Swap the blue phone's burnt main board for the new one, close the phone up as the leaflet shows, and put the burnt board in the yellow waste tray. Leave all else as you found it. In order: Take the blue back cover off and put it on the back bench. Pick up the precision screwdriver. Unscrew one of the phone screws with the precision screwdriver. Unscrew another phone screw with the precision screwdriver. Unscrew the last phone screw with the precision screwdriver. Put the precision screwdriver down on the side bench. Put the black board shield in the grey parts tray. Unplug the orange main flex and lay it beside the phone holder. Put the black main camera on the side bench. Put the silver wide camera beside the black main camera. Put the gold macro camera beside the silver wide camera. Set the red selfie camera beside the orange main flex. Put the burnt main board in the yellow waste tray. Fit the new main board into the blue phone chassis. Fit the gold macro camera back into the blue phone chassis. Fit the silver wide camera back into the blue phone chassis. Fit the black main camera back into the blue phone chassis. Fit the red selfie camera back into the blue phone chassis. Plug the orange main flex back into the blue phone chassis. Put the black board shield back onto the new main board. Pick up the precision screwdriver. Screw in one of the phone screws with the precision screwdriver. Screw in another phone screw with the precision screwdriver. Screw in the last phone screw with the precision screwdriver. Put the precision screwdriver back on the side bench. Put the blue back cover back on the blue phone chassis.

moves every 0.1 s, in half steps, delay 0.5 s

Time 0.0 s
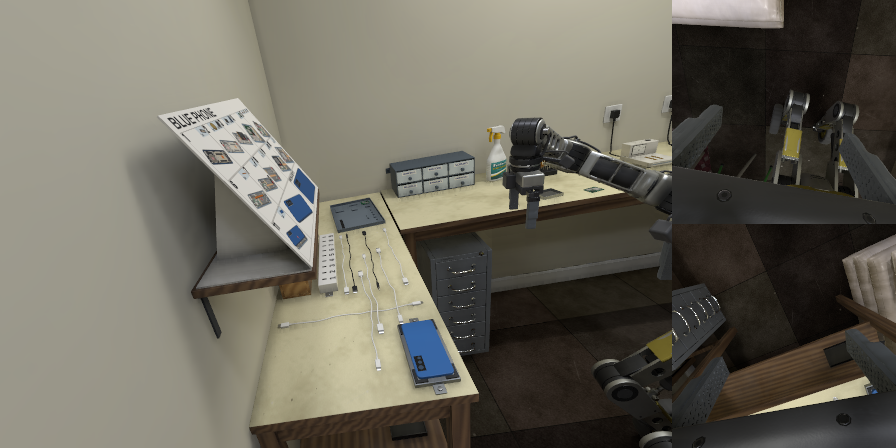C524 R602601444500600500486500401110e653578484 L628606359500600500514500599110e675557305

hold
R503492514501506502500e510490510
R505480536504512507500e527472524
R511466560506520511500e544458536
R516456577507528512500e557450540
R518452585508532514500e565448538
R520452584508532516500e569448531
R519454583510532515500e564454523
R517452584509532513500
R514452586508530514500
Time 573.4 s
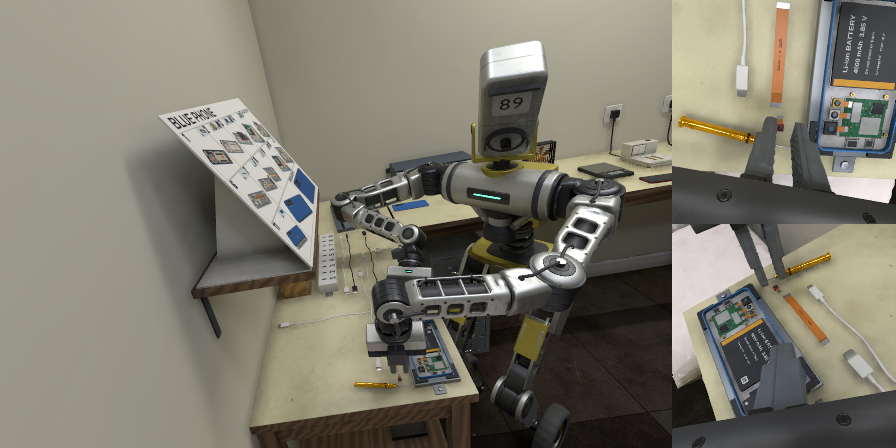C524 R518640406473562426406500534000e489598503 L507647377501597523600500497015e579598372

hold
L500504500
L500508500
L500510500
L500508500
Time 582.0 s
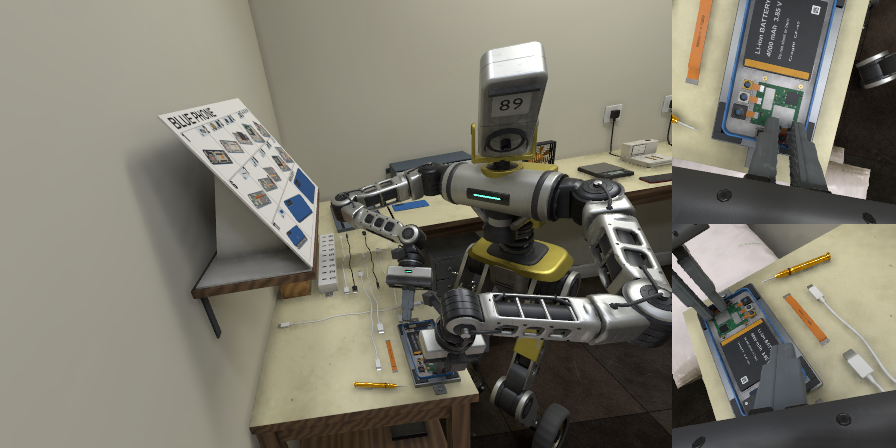C524 R518640406473562426406500534000e489598503 L531648376492594532600507505009e607606355

hold
L500498500
hold
hold
L500500500501500497500
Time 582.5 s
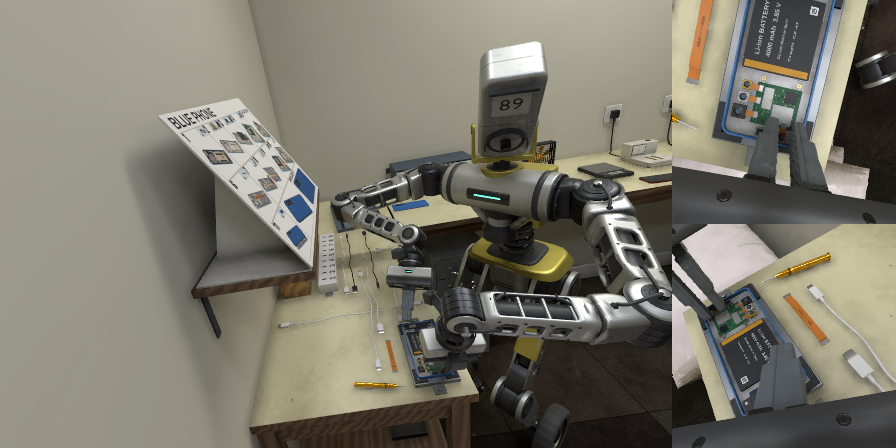C524 R518640406473562426406500534000e489598503 L531647376492594532600507505012e606605355

L500500500500500496488
L498500501500500496500
L498498501501500493500
L500498500501500493500
L500500500500500496500
hold
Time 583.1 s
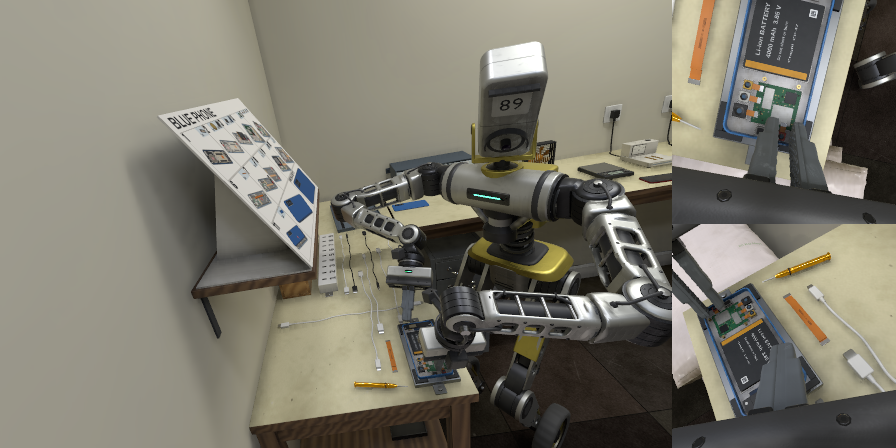C524 R518640406473562426406500534000e489598503 L531647376494594532600505505000e606605355

hold
hold
hold
L500504500
L500506500
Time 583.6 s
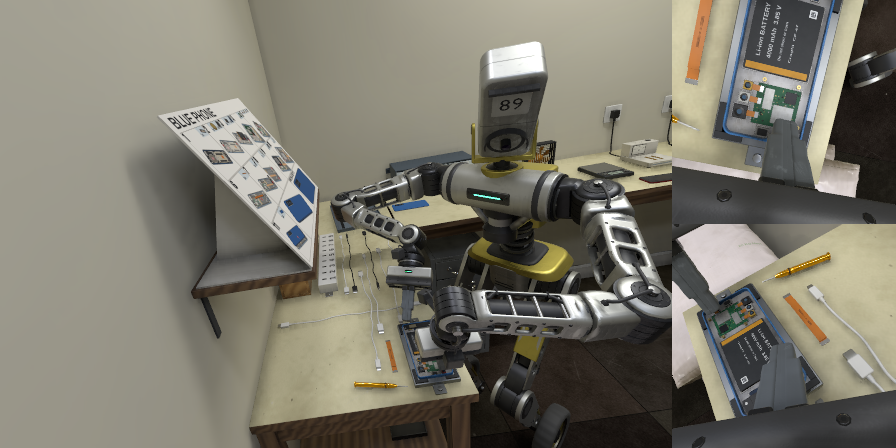C524 R518640406473562426406500534000e489598503 L530646376498595533600500505000e603604356

L502506499
L502506499
L500506500
L500508500
hold
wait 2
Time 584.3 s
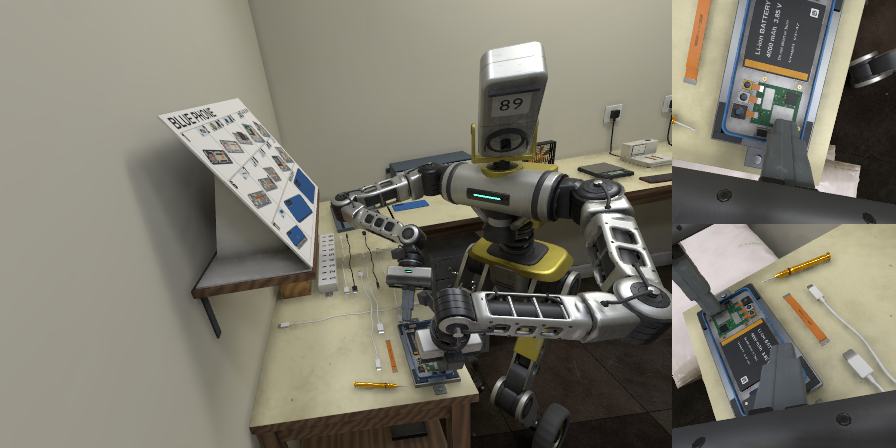C524 R518640406473562426406500534000e489598503 L531647376498595533600501505000e603605356

L501506502
hold
hold
hold
L500498500
R499500498500500500514 L495490503501500497514
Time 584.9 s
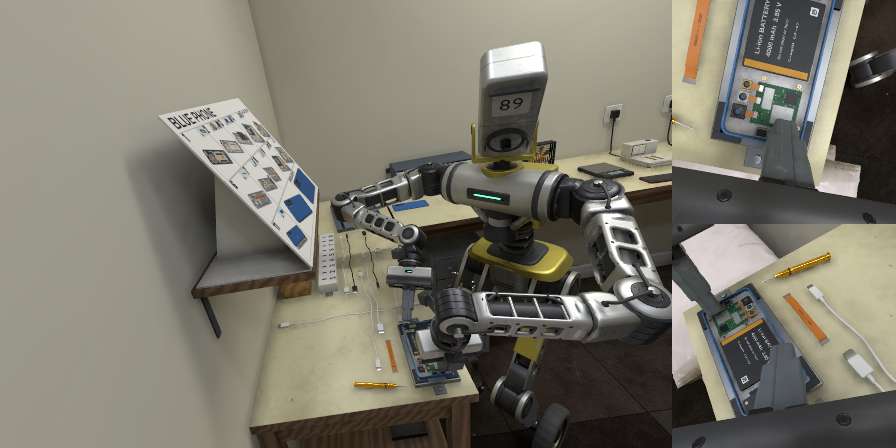C524 R518640406473562426406500534000e489598503 L531647376498595532600501505000e603605356

R500500500500500500509 L471482513502500499506
R500500500500500500532 L442480524
L419490534503502501506
R500500500500500500540 L411502541506502499512
R500500500500500500540 L428508534506502499500
R500500500500500500540 L450510522
R500500500500500500540 L470516512501500502500
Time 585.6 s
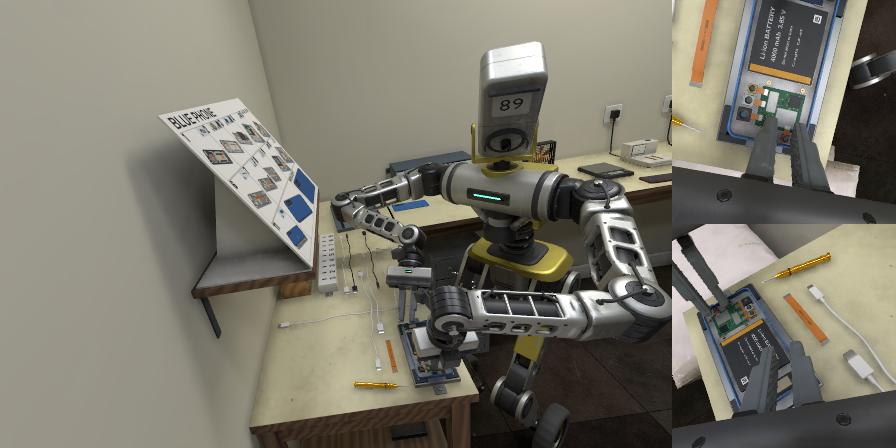C524 R518640406473562426406500534008e489598503 L524644379498594533600500505002e596603359

R500500500500500500514 L480522506
L488522504
L495516503500500500505
L500510500
L500504500500500500497
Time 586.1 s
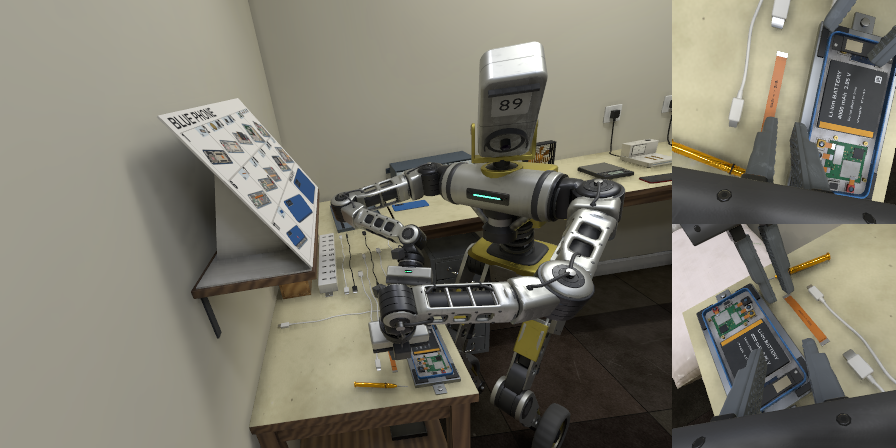C524 R518640406473562426406500534060e489598503 L507646387500593537600499504014e579601372

hold
hold
hold
hold
hold
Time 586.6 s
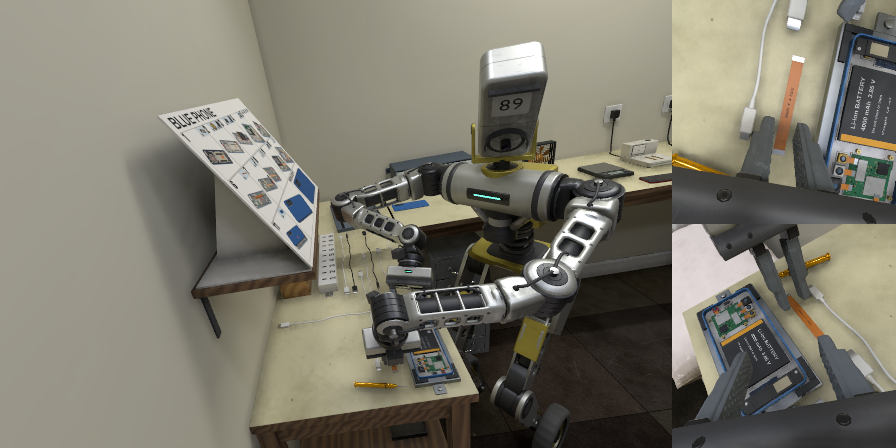C524 R518640406473562426406500534062e489598503 L505650387499593538600499504019e577602374

L501502497
L501504497
L499506498498498501500
L500504500
L502504499
hold
L499502498
hold
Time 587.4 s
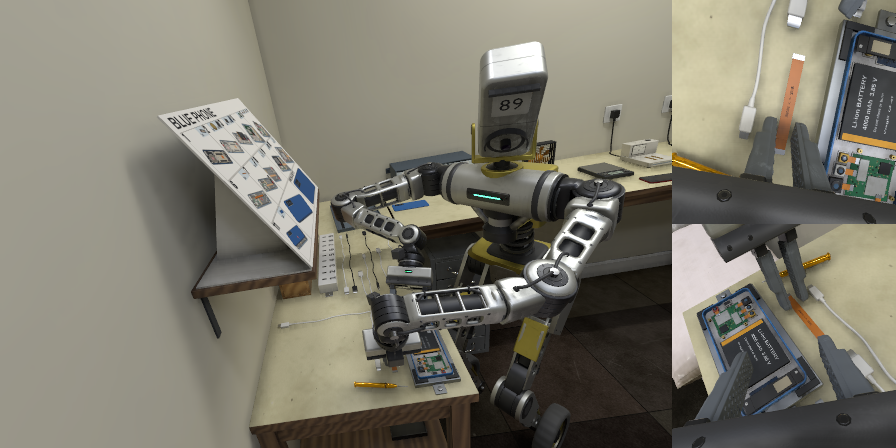C524 R518640406473562426406500534062e489598503 L505651387499593537600499504015e578603374

hold
hold
hold
L500500500501500502497
hold
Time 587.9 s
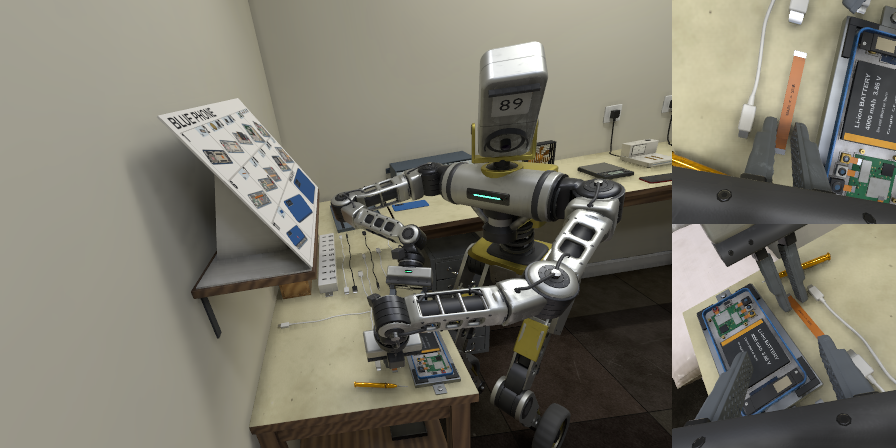C524 R518640406473562426406500534062e489598503 L505651386499593537600500504015e578603374

L500502500500500500497
hold
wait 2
L500500500500500500497
L500500500500500500507
hold
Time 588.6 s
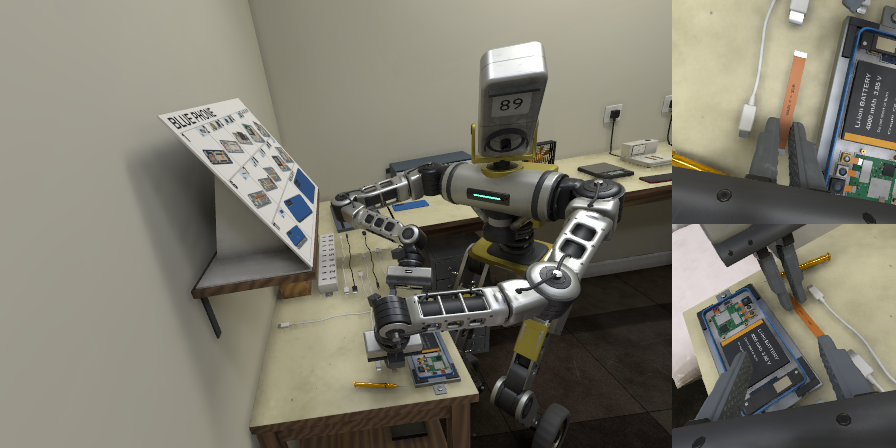C524 R518640406473562426406500534062e489598503 L505651386498593537600500504011e578603374

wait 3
L500494500
L500488500
L503482501
L505480502
L511476503
L514476501e514488484
L509484500
L503494501
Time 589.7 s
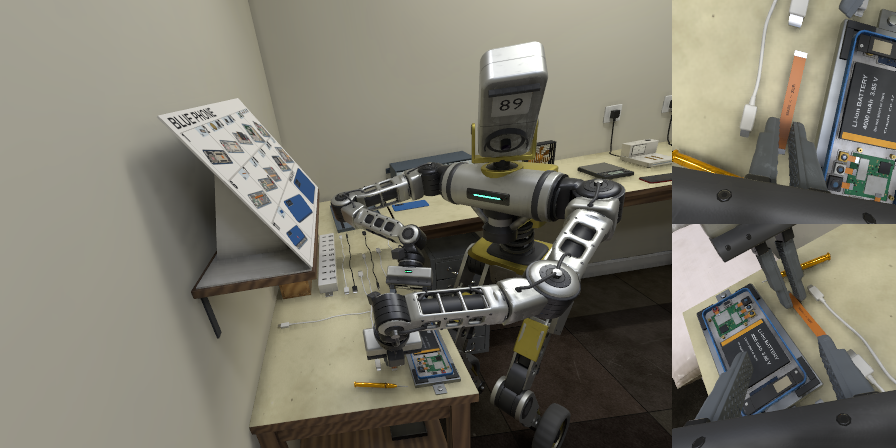C524 R518640406473562426406500534062e489598503 L506649387498593537600500505011e578602373

hold
hold
L523500501
L548498506500498500500
L567498507
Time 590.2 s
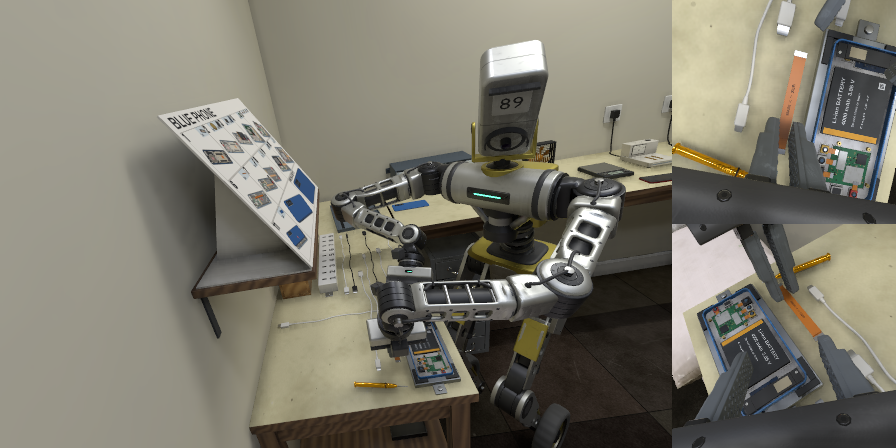C524 R518640406473562426406500534062e489598503 L508644387498593537600500504011e581600371

L575502510
L564506509
L541510505
L522512502
L507512501
